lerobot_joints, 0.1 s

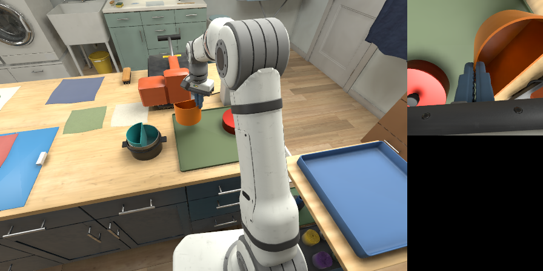R joints -10 30 87 0 62 41, 632 99 149, 0 0 -100, 52 86 0, 2. Torso joints 455. Camera 3 142 645, 67 -7 -74, -10 -100 0
{"j1.pos": -10.0, "j2.pos": 30.4, "j3.pos": 87.3, "j4.pos": -0.3, "j5.pos": 62.3, "j6.pos": 41.3, "grip.pos": 2, "t1.pos": 455.0}

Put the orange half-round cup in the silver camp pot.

{"j1.pos": -11.5, "j2.pos": 29.1, "j3.pos": 86.1, "j4.pos": 0.3, "j5.pos": 64.6, "j6.pos": 32.7, "grip.pos": 0, "t1.pos": 455.0}
